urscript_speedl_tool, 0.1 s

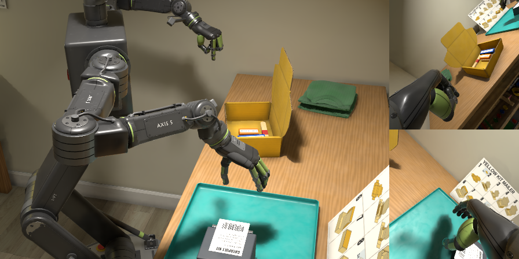R 107 746 1015, 0 100 0, 99 0 -11, 69, tips 15 6 124, 21 90 126, 4 90 125, -12 90 122, -28 91 108. L 57 710 1753, 22 97 -15, -80 26 54, 0, tips 21 -44 81, 18 -48 125, 6 -43 74, -10 -40 67, -22 -38 60. Base. Camera 1732, -1 50 86, 100 2 0

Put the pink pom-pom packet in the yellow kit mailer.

speedl(in_tool([-0.218, -0.052, -0.002, -0.02, 0.03, 0.07]), a=5) # right
rq_move(73) # right
set_thumb([0.000, 0.000, 0.000]) # right
set_index([0.000, 0.000, 0.000]) # right
set_middle([0.000, 0.000, 0.000]) # right
set_ring([0.000, 0.000, 0.000]) # right
set_little([0.000, 0.000, 0.000]) # right
speedl(in_tool([0.000, 0.000, 0.000, 0.00, 0.00, 0.00]), a=5) # left
rq_move(255) # left
set_thumb([0.000, 0.000, 0.000]) # left
set_index([0.000, 0.000, 0.000]) # left
set_middle([0.000, 0.000, 0.000]) # left
set_ring([0.000, 0.000, 0.000]) # left
set_little([0.000, 0.000, 0.000]) # left
set_base([0.000, 0.000, 0.00])
